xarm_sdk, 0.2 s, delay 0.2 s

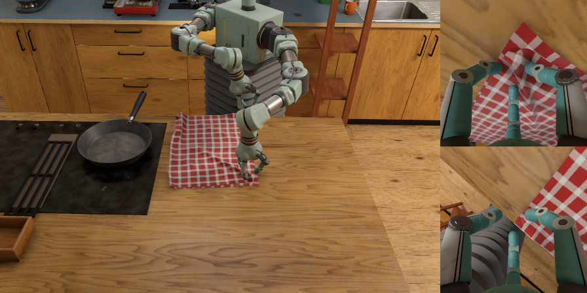R 297 274 74, -26 20 -94, 75 -58 -33, 39, tips 0 -28 147, 24 14 147, -24 14 146. L 550 516 18, -8 -3 -100, 92 38 -8, 40, tips 0 28 147, 24 -14 147, -24 -14 147. Camera 1378 1223 980, -55 -57 -62, -72 69 1
right.set_servo_cartesian([296.9, 273.6, 74.1, -160.9, 0.0, 52.1])
right.set_gripper_position(233)
right.move_thumb(0.0, -27.5, 146.7)
right.move_index(23.5, 13.8, 146.6)
right.move_middle(-23.7, 13.9, 146.3)
left.set_servo_cartesian([550.3, 516.0, 18.3, -175.4, -0.2, 112.3])
left.set_gripper_position(240)
left.move_thumb(0.0, 27.8, 146.7)
left.move_index(24.5, -14.4, 146.5)
left.move_middle(-24.2, -14.0, 146.7)

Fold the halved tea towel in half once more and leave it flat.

right.set_servo_cartesian([297.0, 273.6, 74.1, -160.9, 0.0, 52.1])
right.set_gripper_position(235)
right.move_thumb(0.0, -28.0, 147.0)
right.move_index(23.4, 14.4, 146.4)
right.move_middle(-23.7, 14.1, 146.3)
left.set_servo_cartesian([552.8, 517.5, 16.3, -175.0, -0.3, 112.2])
left.set_gripper_position(155)
left.move_thumb(0.0, 21.4, 146.6)
left.move_index(19.3, -11.4, 146.5)
left.move_middle(-16.6, -9.5, 146.8)
